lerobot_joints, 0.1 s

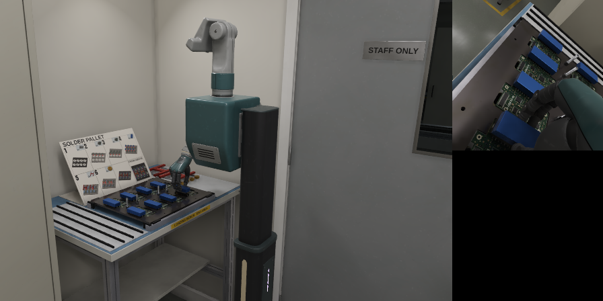R joints 11 48 -15 102 84 -85 -70, 418 -225 64, 0 0 -100, 1 100 0, 25, tips 15 25 124, 23 65 125, 6 65 125, -10 42 56, -22 42 51. Torso joints 807. Base. Camera -653 1017 669, 54 -80 -26, -83 -56 2
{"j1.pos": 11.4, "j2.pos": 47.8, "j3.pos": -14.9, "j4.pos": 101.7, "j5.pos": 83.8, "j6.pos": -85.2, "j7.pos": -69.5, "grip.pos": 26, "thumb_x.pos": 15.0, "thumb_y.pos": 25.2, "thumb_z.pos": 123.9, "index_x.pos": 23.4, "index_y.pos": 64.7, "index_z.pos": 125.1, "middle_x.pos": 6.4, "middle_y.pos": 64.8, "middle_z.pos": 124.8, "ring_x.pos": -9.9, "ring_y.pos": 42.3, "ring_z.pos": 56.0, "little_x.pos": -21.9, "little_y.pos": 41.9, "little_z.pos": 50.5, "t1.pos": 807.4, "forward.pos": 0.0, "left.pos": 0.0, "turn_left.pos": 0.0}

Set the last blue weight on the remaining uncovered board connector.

{"j1.pos": 10.7, "j2.pos": 47.6, "j3.pos": -14.9, "j4.pos": 101.6, "j5.pos": 83.4, "j6.pos": -84.3, "j7.pos": -70.3, "grip.pos": 10, "thumb_x.pos": 16.1, "thumb_y.pos": 41.0, "thumb_z.pos": 119.8, "index_x.pos": 22.4, "index_y.pos": 57.0, "index_z.pos": 123.0, "middle_x.pos": 6.0, "middle_y.pos": 57.0, "middle_z.pos": 121.8, "ring_x.pos": -10.4, "ring_y.pos": 41.8, "ring_z.pos": 56.7, "little_x.pos": -21.5, "little_y.pos": 41.9, "little_z.pos": 50.5, "t1.pos": 807.4, "forward.pos": 0.1, "left.pos": 0.0, "turn_left.pos": 0.0}
